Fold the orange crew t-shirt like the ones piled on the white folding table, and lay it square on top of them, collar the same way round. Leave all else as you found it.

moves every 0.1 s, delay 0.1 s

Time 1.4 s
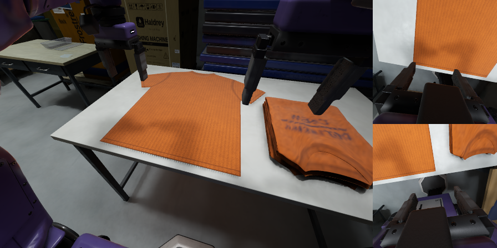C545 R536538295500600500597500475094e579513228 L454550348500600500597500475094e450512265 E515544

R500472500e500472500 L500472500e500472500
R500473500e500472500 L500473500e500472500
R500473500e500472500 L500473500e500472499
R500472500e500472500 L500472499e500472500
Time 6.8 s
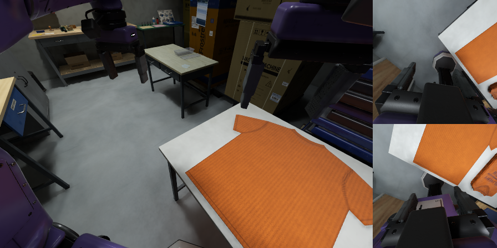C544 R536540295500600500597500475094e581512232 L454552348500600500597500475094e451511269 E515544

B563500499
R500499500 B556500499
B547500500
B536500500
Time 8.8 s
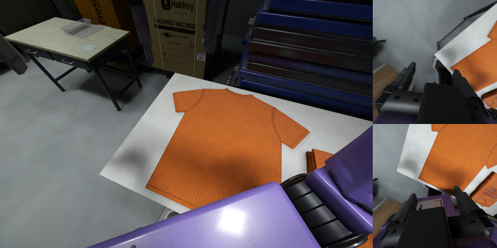C558 R486534306500600500592500540094e561507281 L389547298500600500592500540094e437506230 E477557

hold
hold
hold
hold
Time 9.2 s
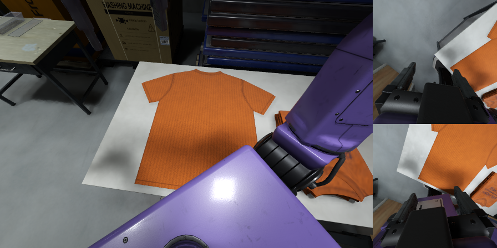C561 R476533304500600500585500552094e554506289 L380546283500600500585500552094e438505222 E469560

hold
hold
R497505508501500500497e500504510
R495511516502500501494e499508521
R492518524503501501500e498513533
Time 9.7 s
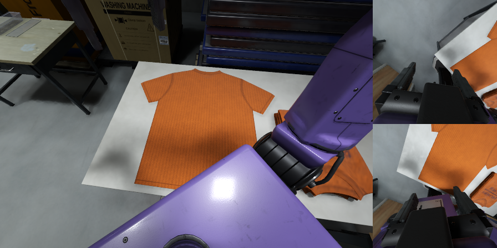C561 R475534306500600501585500552088e553506292 L380546282500600500585500552094e438505223 E468560

R491521530503501502497e498517538
R490524533503502502500e497518536
R489526536504501503497
R488529537504501503500
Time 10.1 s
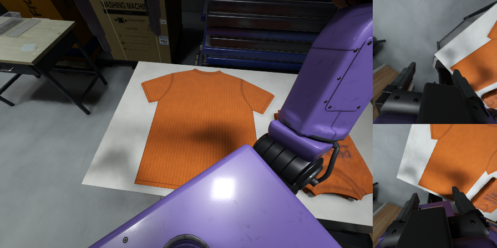C561 R472542316498600504586500551082e553512303 L380546282500600500585500552094e438505222 E468560

R487532539505501503497
R487534540505502503500
R486536542505502503500e495517524
R485538543505502503500e494519524
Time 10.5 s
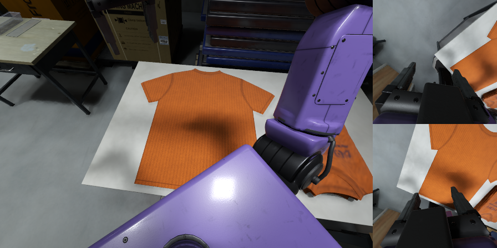C561 R468551327495600508587500550079e552515308 L380546282500600500585500552094e438505222 E468560

R485540543506501503495e493520524
R484542544506501503500e492520522
R484543544506502503497e491521522
R483544545506502504500
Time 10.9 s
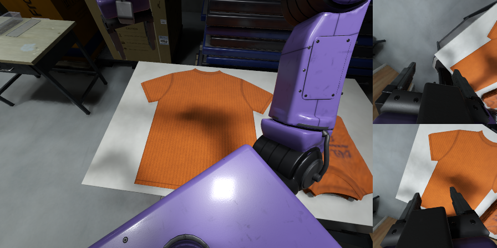C561 R463563340493599514587500548071e549521316 L380546282500600500585500552094e438505222 E468560

R484544545506502504497
R484546544507502504500
R485547544507502503497e489523518
R484548542507502504500e488525518
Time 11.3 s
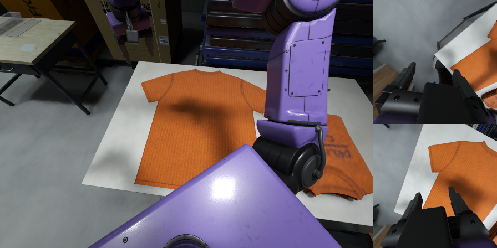C561 R458579356489597521589500546065e545529323 L380546282500600500585500552094e438505222 E468560

R484548541506502504497e487526517
R484549540506502504500e486525515
R485548540506501503497e485525513
R485548538507501503500e484525512
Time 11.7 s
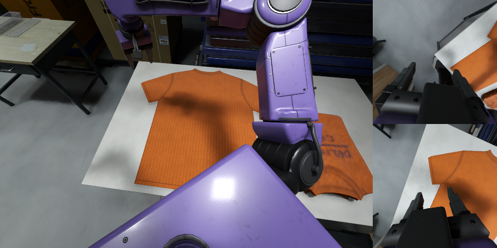C561 R453595369487595527590500544059e540538329 L380546282500600500585500552094e438505222 E468560

R486547537506501503497e483526511
R486546535505501503500e482527510
R487545534504501503497e481528509
R487544532e479529507
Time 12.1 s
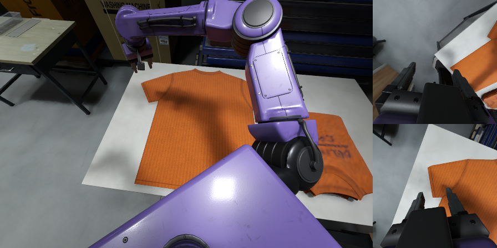C561 R448610380484593532590500543053e534546332 L380546282500600500585500552094e438505222 E468560

R488543529502500501497e478529505
R489541526e477530504
R489540523501500500497
R490538521
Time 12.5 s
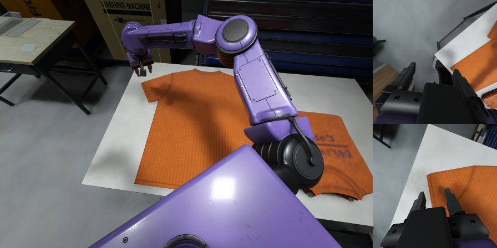C561 R445621388484593533590500543047e529553333 L380546282500600500585500552094e438505222 E468560

R491536519501500501497
R491532517
R492528515
R494519510
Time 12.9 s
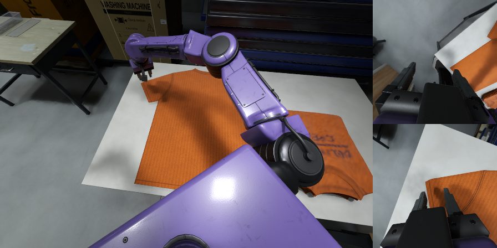C561 R442634395484593534590500543044e520564333 L380546282500600500585500552094e438505222 E468560

hold
hold
hold
hold
L500502500
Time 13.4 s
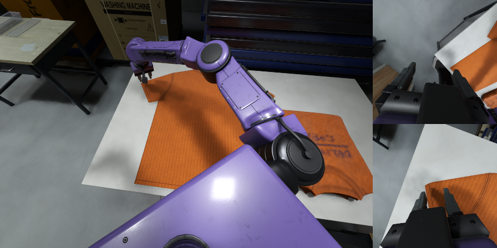C561 R441637396483593534590501543044e518566332 L380546282500600500585500552094e437505222 E468560

L501509501497500499500
L504524503493500497500e492502507
L508544505487501495500e485505512
R500500501 L513565505480501494500e477508517
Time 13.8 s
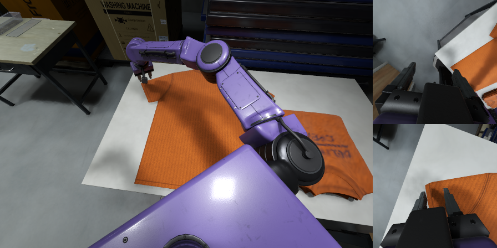C561 R441636396483593534590501543044e518566333 L381551283502600494585501552094e436505224 E468560

L519583503474503493500e471513523
L528597499470505494500e466519528
L537605493468509495500e461525531
L546608486468514496500e458531532
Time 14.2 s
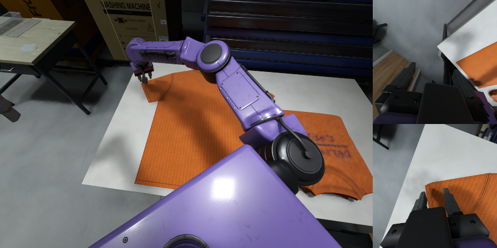C561 R441637396483593534590501543044e518567332 L389580283508593464588511546094e426510232 E468560

L554605480470518497500e455536533
L561599475474522498500e453542532
L566591474480525498500e453548529
L570580474489528498500e454553525
